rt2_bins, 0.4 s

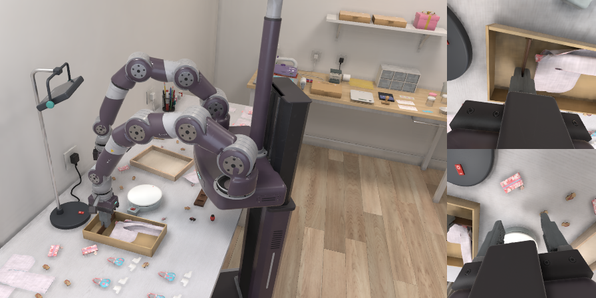R 479 -222 120, 0 0 -100, -1 -100 0, 66. L 480 -23 38, 0 0 -100, -89 46 0, 3. Base. Camera 329 1049 986, -21 -84 -51, -98 21 7

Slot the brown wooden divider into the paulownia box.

0 128 128 128 128 128 128 77 128 128 123 128 128 128 254 128 128 128
